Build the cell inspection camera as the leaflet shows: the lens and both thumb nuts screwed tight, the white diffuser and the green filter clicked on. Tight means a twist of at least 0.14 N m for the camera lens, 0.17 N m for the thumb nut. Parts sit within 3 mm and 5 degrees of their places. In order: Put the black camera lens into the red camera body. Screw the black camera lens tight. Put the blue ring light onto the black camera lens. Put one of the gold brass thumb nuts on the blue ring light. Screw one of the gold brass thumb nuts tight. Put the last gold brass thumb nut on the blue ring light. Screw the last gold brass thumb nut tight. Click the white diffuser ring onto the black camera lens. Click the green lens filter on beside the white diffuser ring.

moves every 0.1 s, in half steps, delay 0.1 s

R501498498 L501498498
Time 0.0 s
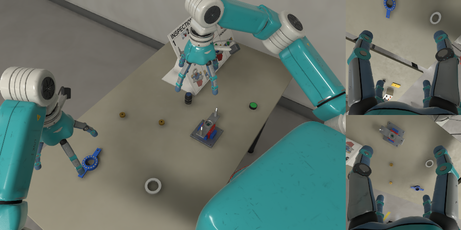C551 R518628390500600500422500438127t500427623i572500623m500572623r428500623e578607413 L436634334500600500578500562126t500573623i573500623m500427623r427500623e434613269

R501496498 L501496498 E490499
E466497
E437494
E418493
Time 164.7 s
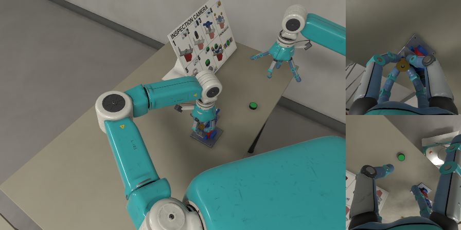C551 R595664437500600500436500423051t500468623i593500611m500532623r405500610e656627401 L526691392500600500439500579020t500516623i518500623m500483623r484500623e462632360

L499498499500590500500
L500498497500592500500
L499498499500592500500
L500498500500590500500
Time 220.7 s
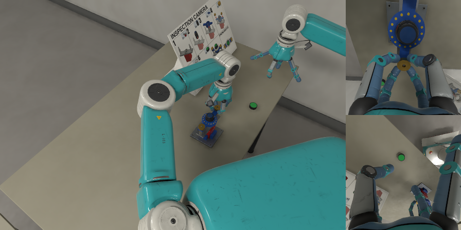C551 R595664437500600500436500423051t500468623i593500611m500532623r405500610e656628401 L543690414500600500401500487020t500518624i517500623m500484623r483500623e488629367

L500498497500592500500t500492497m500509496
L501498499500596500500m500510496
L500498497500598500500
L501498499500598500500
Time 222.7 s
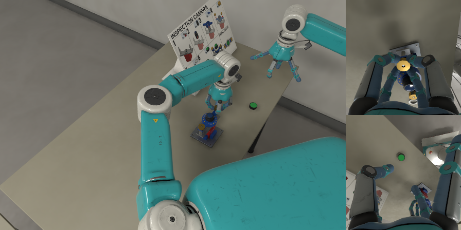C551 R595664437500600500436500423051t500468623i593500611m500532623r405500610e656628401 L543691414500600500596500471020t500517624i517500623m500484624r483500624e488634367

L501498499500598500500
L501496499500596500500
L501496499500596500500
L501498499500596500500
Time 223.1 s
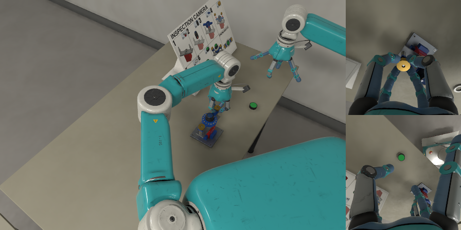C551 R595664437500600500436500423051t500468623i593500611m500532623r405500610e656628401 L543691414500600500553500415020t500517624i517500623m500484624r483500624e488635367

L501498499500584500500
L501496499500564500500
L501496499500538500500
hold
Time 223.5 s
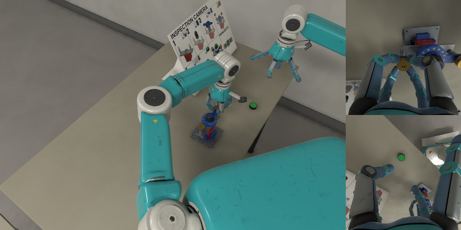C551 R595664437500600500436500423051t500468623i593500611m500532623r405500610e656628401 L543691414500600500501500400020t500517624i517500623m500484623r483500624e488635367

hold
Lt500493497i492500497m501509496r509500496
Lt500497498i496500498m500504498r504500498
Lt500501500i501500500m500499500r499500500
Lt500502500i502500500m500498500r498500500
Lt500503500i503500500m500497500r497500500
Lt500504500i504500500m500496500r497500500
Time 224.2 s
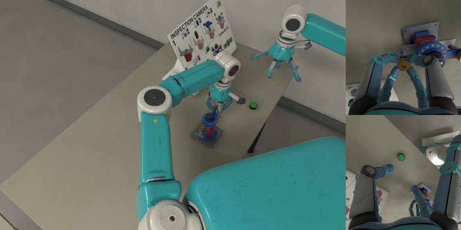C551 R595664437500600500436500423051t500468623i593500611m500532623r405500610e656628401 L543691414500600500498500400024t500519624i519500623m500482624r481500624e488635367

Li503500500r497500500
Lm500497500
hold
L500492497500484500500t500499499r500500499
L501486499500462500500
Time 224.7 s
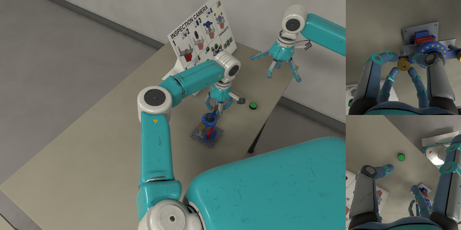C551 R595664437500600500436500423051t500468623i593500611m500532623r405500610e656628401 L543690414500600500499500400031t500523624i521500623m500478624r478500624e488635367

L500486500500432500500
L501492499500406500500
L500498497500392500500
L500498497500388500500
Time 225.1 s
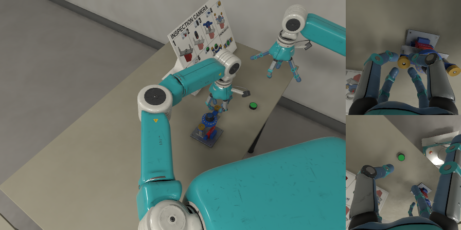C551 R595664437500600500436500423051t500468623i593500611m500532623r405500610e656628401 L543689414500600500553500415030t500521623i521500623m500478624r479500623e488634367

L500498497500386500500
L500496497500386500500
L501496499500386500500
L501496499501386501500
